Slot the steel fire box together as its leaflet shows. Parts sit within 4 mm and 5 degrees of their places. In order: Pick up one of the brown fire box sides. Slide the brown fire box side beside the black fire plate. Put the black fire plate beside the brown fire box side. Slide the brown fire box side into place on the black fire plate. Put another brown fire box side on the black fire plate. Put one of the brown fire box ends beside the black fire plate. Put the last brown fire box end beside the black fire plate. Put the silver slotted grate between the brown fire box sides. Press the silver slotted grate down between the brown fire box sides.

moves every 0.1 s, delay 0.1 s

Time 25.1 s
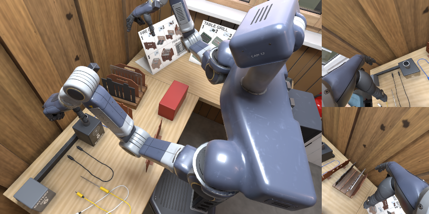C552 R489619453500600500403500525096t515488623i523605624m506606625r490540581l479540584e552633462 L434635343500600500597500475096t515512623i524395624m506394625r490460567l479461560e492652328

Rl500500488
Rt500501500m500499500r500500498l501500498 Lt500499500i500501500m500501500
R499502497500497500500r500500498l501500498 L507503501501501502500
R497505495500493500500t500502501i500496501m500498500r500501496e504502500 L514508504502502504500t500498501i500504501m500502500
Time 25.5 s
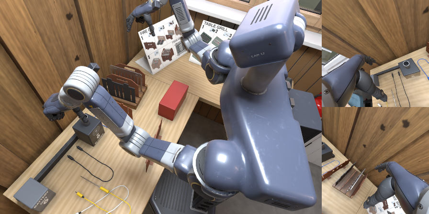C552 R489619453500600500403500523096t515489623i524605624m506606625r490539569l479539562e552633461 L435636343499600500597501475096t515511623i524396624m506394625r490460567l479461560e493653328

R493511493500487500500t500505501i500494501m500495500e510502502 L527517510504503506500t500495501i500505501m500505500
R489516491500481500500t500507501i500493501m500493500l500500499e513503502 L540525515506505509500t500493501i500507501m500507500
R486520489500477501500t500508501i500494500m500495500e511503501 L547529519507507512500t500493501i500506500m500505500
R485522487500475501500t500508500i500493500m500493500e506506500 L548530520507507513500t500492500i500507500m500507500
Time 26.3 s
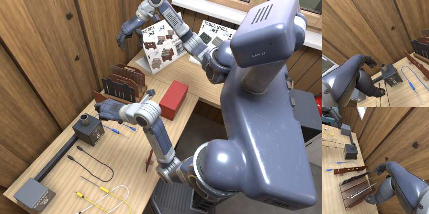C552 R477636445501600500408501462073t515502624i524591626m506590625r490540566l479539560e555637461 L466657359471594519585535460074t515498624i524410625m506409625r490460567l479461560e527684315

R485523488500474500500t500501500m500499500 L531521508503518504500t500490500i500505500
R484522488500474500500t500505500i500494500m500493500 L525518505501520502500t500494500i500505500m500505500
R483523488500474501500t500511500i500489500m500488500 L518514501499523501500t500496500i500505500m500505500
R483523488500474501500t500511500i500489500m500488500 L514512497497526500500t500496500i500505500m500505500
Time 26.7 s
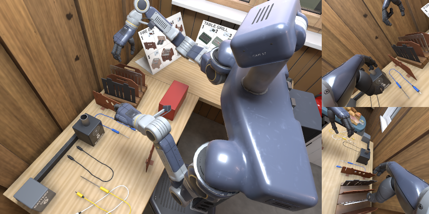C552 R470646440501600500430500428060t515509625i524584626m506584625r490540566l479539560e547640457 L479666364472591530568540438058t515490624i524416625m506417625r490460567l479461560e541690297

R484521489500475500500t500510500i500488500m500488500 L511510496496528500500i500505500m501505500
R486520489501477500500t500510500i500487500m500488500 L510509496496528499500t500494500i500505500m501505500
R490515491501482501500t500509500i500494500m500495500 L510508496495528498500t500496500i500505500m500505500
R495509494500488501500t500503500i500495500m500495500e490495497 L511508496495529499500t500494500i500505500m500505500
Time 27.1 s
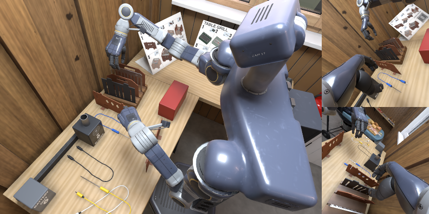C552 R462656435501600500460500408030t515523625i524569626m506568626r490540566l479539560e537640453 L484670363486594533537535414047t515485624i524422625m507424625r490460567l479461560e541690295

R498503497t500504500 L511508497495529499500t500496500i500505500m500505500
R500500499500499500500t500508498i499493499m500494499r500500499l500500499 L511509498495528499500t500494500i500505500m500505500
Rt500502500i500499500m500499500r501500500l501500500 L511509497496528499500i500505500m500505500
Rr500500501l501500500 L511508496496528500500t500496500i500505500m500505500
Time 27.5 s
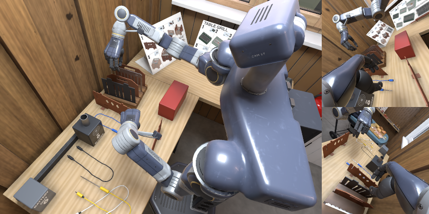C552 R461658435500600500468500405018t515531624i523563625m506564625r490540566l479539559e534639452 L490675362503596528491528404033t515478624i524429625m506430625r490460567l479461560e530688302

Rt500498501r500500501l500500501 L511508497496526501500t500496500i500505500m500504500
Rt500499500 L510508498496524501500t500496500i500504500
L510507498497524502500t500495500e478494495
L510507498498526503500t500492498i500504499m500504499r500500499l500500499e470494482
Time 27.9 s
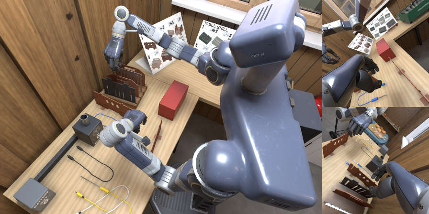C552 R461658435500600500468500405022t515528624i524565626m506565625r490540567l479539560e534639452 L494678361510597520458523412025t515474625i524434625m506434625r490460567l479461560e525687305

L511509496497526503500t500498500i500501500m500501500l500501500e468492479
L512509496498527503500e470489481
L512509496498528504500e471486485
L512509497498528504500i500499500m500499500e471485489
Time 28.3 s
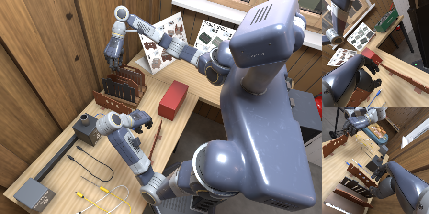C552 R461658435500600500467500405022t515528624i524565626m506565625r490540567l478539560e534639452 L499682360511599512425516436021t515471624i524435625m506436625r490460566l479461560e512683296

L513509498499528504500l500499500e472484493
L513509497499528505500e473482496
L513509497499528505500e475480500
L513509497499528504500e476480503
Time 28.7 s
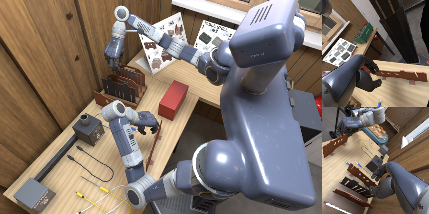C552 R461658435500600500467500405022t515528624i524565626m506565625r490540567l478539560e535639452 L504687359507600505404508473022t515472625i524435625m506435625r490460566l479461560e500676292

R501499498 L513509496499527504500e478480506
L512508496498526504500e481480509
L511507497499523504500e484481510
L508505498500516503500e487483507
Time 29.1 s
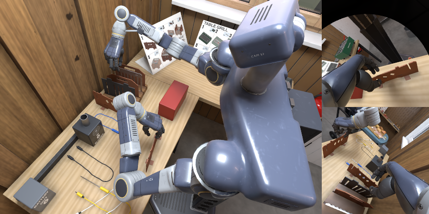C552 R461658435500600500467500405022t515528624i524565626m506565625r490540567l478539560e534639452 L509691358502600501401502514022t515472625i524435625m506435625r490460566l479461560e491667295

L505502498500509502500e490487504
Le495493502
L501500499500501500500
hold
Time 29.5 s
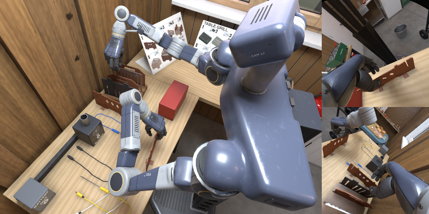C552 R461658435500600500467500405022t515528624i524565626m506565625r490540567l478539560e535639452 L510692358500600500404500527022t515472625i524435625m506435625r490460566l479461560e487662296

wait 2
L501499498
R502499498 L502499497
R502498497
hold
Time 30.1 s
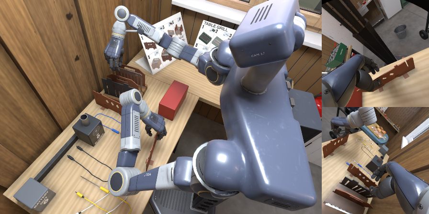C552 R461658435500600500467500405022t515528624i524565626m506565625r490540567l478539560e535639452 L510692357500600500404500526022t515472625i524435625m506435625r490460566l479461560e487662296

hold
hold
L502507501e497497499
L503515502e495494498
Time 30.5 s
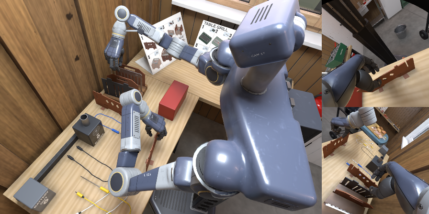C552 R461658434500600500467500405022t515528624i524565626m506565625r490540567l478539560e535639452 L511692357500600500404500526022t515472625i524435625m506435625r490460566l479461560e487662296

L502520500e494494496
L501521499e495494495
L501517499e496495497
L500511499e497496498
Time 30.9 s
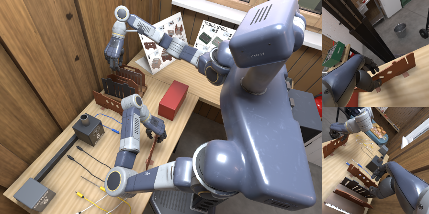C552 R461657434500600500467500405022t515528624i524565626m506565625r490540567l478539560e535639452 L511701358500600500404500526022t515472625i524435625m506435625r490460566l479461560e485660295

Le498498499
hold
hold
Lt500495500i500504500m500504500
L501500498t500494500i500505500m500505500
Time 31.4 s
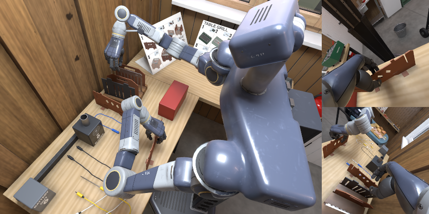C552 R461658434500600500467500405022t515528624i524565626m506565625r490540567l478539560e535639452 L511703358500600500404500526022t515472625i524435625m506435625r490460566l479461560e484659294

Li500505500
Lt500495500i500505500m500505500
Lt500495500i500505500m500505500
Lt500495500i500505500m500505500
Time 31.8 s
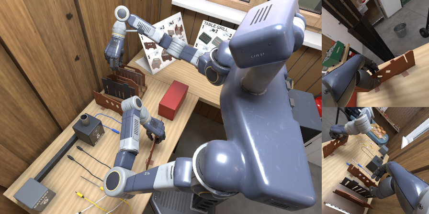C552 R461658434500600500467500405022t515528624i524565626m506565625r490540567l478539560e535639452 L511703358500600500404500526009t515465625i524441626m506441625r490460566l479461560e484659294

Lt500495500i500505500m500505500
Lt500495500i500506500m500501500
Lt500499499i500502499m500501499
Lt501491496i498505497m499504497r500500499l500500499
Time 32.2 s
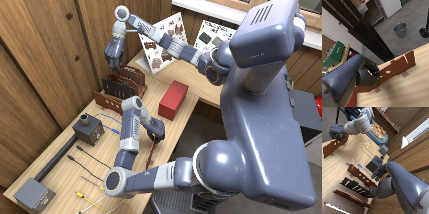C552 R462657434500600500467500405022t515528624i524565626m506565625r490540567l478539560e535639452 L511703358500600500404500526001t515460625i525445626m507444626r490460566l479461560e484659294

Lt501483493i497508496m499509496r500500497l501500497
Lt502478491i497511496m499511495
L501498499t502480491r500500497
L501493499i498511496r500500497l501500498e497494501
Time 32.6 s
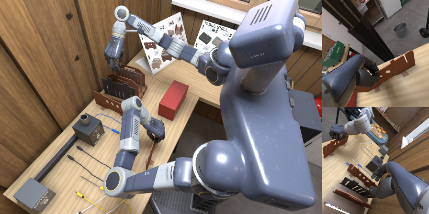C552 R461658434500600500467500405022t515528624i524565626m506565625r490540567l478539560e535639452 L511703358500600500404500526000t515458624i523445626m506445625r490460563l479461557e484659294

L501488499i498511495l500500498e493489501
L501485499r500500497l500500498e492487501
L501486499r500500497l500500498e493488501
L501488499e496492501
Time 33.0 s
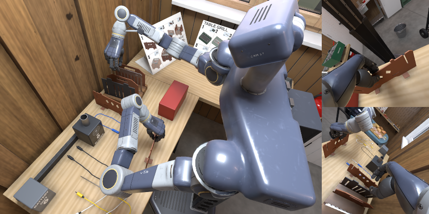C552 R461658435500600500467500405022t515528624i524565626m506565625r490540567l478539560e535639452 L511699358500600500404500526000t515459624i524446625m506446625r490460560l479461555e482655294

Lr500499498l500499498e498497501
hold
hold
L499496497500497500500r500499499l500499498
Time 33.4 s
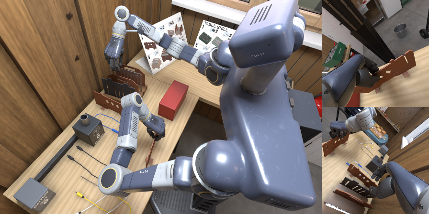C552 R461658435500600500467500405022t515528624i524565626m506565625r490540567l478539560e535639452 L511698358500600500404500526000t515458624i524446625m506446625r490460558l478460553e481654294

L497495494500494500500
L494494491500490500500
L490493488500485500500t502481492r499499499
L488491486501483500500
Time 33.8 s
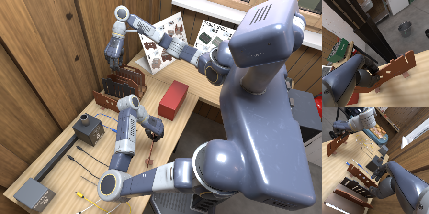C552 R461658435500600500467500405022t515528624i524565626m506565625r490540567l478539560e535639452 L509696356500600500401500515000t515459624i524446625m506446625r490459557l478459551e481654290

L488491486501483500500e503502472
L489492486500482500500r500498499e504501473
L489492486500482500500e506503473
L488494487500482500500e508504474
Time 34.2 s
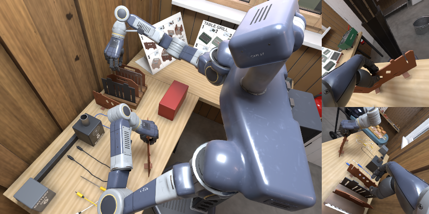C552 R461658434500600500467500405022t515528624i524565626m506565625r490540567l478539560e535639452 L503694350500600500401500487000t515459624i524446625m506446625r490457556l478459551e483656278

L489495486500482500500e510505475
L489497486500482500500e512505476
L489499487500483500500e513506477
L489502487500483500500e514506478
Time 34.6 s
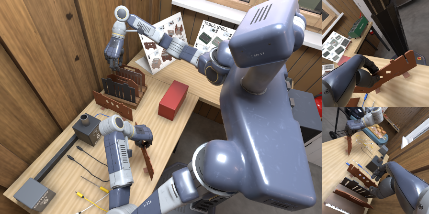C552 R461657434500600500467500405022t515528624i524565626m506565625r490540567l478539560e535639452 L498693344500600501408500460000t515459624i524446625m506446625r490457556l478459551e488659266

L488503487500482501500e515507478
L488504486500482500500e517508480
L488505486500482500500e519508481
L489506487500483501500e519507483
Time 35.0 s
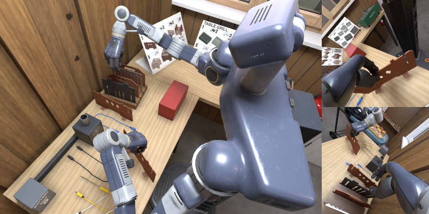C552 R461658434500600500467500405022t515528624i524565626m506565625r490540567l478539560e535639452 L492695338500600501423501437000t515459624i524446625m506446625r490457556l478459551e496662257

L489506487500483501500e519507485
L490506488500484500500e519507487
L491507490500486500500e517506490
L495509493500491500500e512505494
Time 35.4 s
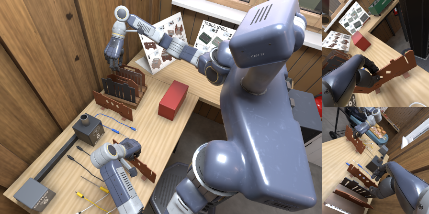C552 R461657434500600500467500405022t515528624i524565626m506565625r490540567l478539560e535639452 L487699333499600501441500419000t515459624i524446625m506446625r490457556l478459551e506666250

L497508495501497499500e508505497
L495504491505499497500e510505496
L492500486509500494500e513504494
L490498483511500493500e512503495
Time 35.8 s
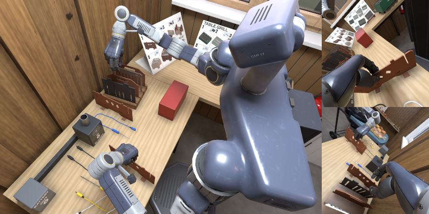C552 R461658434500600500467500405022t515528624i524565626m506565625r490540567l478539560e535639452 L485703329503600506446507416000t515459624i524446625m506446625r490457556l478459551e512669248

L489499481512500492500e509503496
L489502481512500491500e506503498
L489503482512500492500
L489505482512500492500
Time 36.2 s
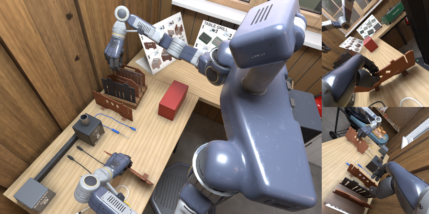C552 R461658434500600500467500405022t515528624i524565626m506565625r490540567l478539560e535639452 L480703322515596525449529419000t515459624i524446625m506446625r490457556l478459551e517670246

R501500500 L490507483512500492500
R500504500 L490508484511500492500
R499510499 L490510485511501492500
R497519499 L491512485512501492500
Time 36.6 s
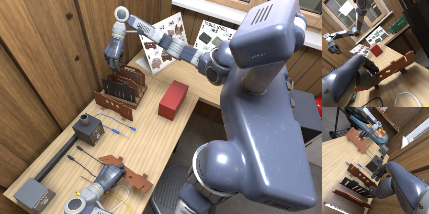C552 R461659434500600500467500405022t515528624i524565626m506565625r490540567l478539560e535639452 L476706315526587543454550427000t515459624i523447625m506446625r490457556l478459551e517672248

R495528500 L492513486512500492500
R494531500 L493513488511500492500
R495530500 L494512490510500493500
R497522500 L496509493507500495500
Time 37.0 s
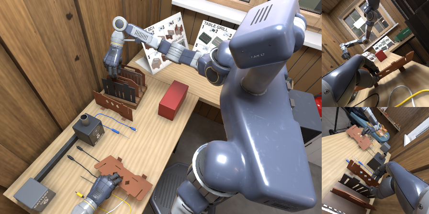C552 R458671434500600500468500405022t515528624i524565626m506565625r490540567l478539560e534644450 L472711309536573558461568439000t515460624i523447625m506447624r490457556l478459551e512672251

R499513499 L498505495504500497500t502478491i498508497
R500505500
L501499500500501500500
hold
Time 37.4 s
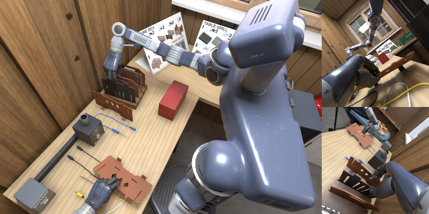C552 R457677434500600500467500405022t515528624i524565626m506565625r490540567l478539560e534647448 L471713308539568563464574443000t515460624i523447625m506447624r490457556l478459551e507671255

L501499500
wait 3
R502499501 L502500501
hold
hold
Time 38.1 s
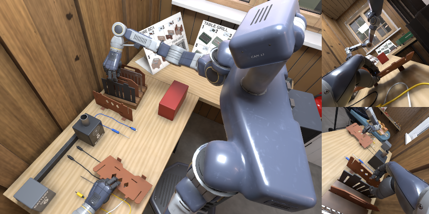C552 R457676434500600500467500405022t515528624i524565626m506565625r490540567l478539560e534647448 L471714308539568563463574443000t515460624i523447625m506447624r490457556l478459551e507671255

hold
R501503499
R501507499
R501514500 Lt501478490m499507496
R501520500e501504498
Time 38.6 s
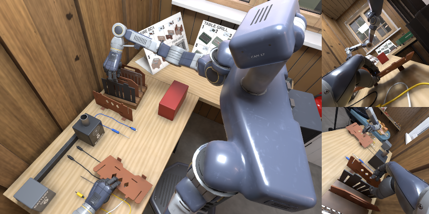C552 R457679434500600500468500405022t515528624i524565626m506565625r490540567l478539560e535648448 L471714308539568563463574443000t515460624i523447625m506447624r490457556l478459551e507671255

R501522500e502505498
R501521500
R501516500
R501509499
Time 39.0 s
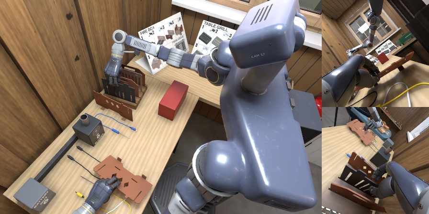C552 R457689434500600500468500405022t515528624i524565626m506565625r490540567l478539560e536651447 L471714308539568562463574443000t515460624i523447625m505447624r490457556l478459551e507671255

R501504500501500500500
hold
R502499500
Rt500504500i500495500m500495500
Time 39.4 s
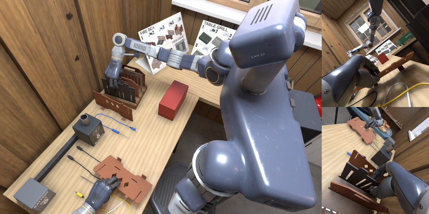C552 R457690434501600501468501405022t515528624i524565626m506565625r490540567l478539560e536651446 L471714308539568562463574443000t515460624i523447625m505447624r490457556l478459551e507671255

Rt500505500i500494500
Ri500493500m500494500
Rt500504500i500493500m500494500
Rt500504500i500493500m500495500
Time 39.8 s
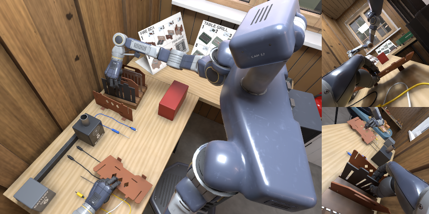C552 R457690434501600501468501405011t515533624i524559626m506560626r490540567l478539560e536652446 L471714308539568562463574443000t515460624i523447625m505447624r490457556l478459551e507671255

Rt500504500i500493499m500494499
Rt500504500i500494499m500494499
Rt500504500m500495500
Rt500504498i499497499m500499499r500500499l500500499
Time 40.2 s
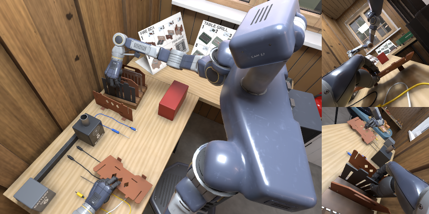C552 R457690434500600501468501405001t515536624i524552626m506553625r490540567l478539560e536652446 L471714308539568562463574443000t515460624i523447625m505447624r490457556l478459551e507671255

Rt501512495i498494497m500497497r500500497l501500497
Rt502520492i497491496m500493495 Lt501477490m500506497
Rt502520492i497490496r500500497
R501498500r500500497l501500497
R501495500i497489496m499492496r500500497
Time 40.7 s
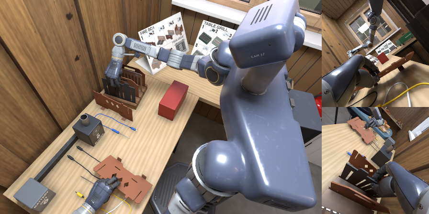C552 R457690434501600501468501405000t515539623i524552625m507552624r490540564l479539557e536652446 L471714308539568562463574443000t514460624i523447625m505447624r490457556l478459551e507671255

R501490500r500500497
R501482499i497489495m498492496r500500497l500500498
R501474499
R502469498r500501497l500500498
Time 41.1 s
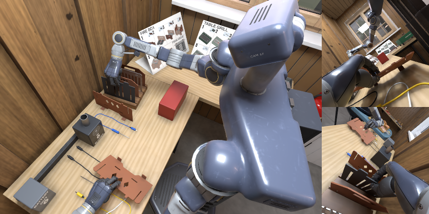C552 R457687434501600501467501405000t515538624i524551626m507551624r490539560l479539554e535650447 L471714308539568562464574443000t514460624i523447625m505447624r490457556l478459551e507671255

R502471498
R502479499
R501486499r499501499l500501499
R501492499
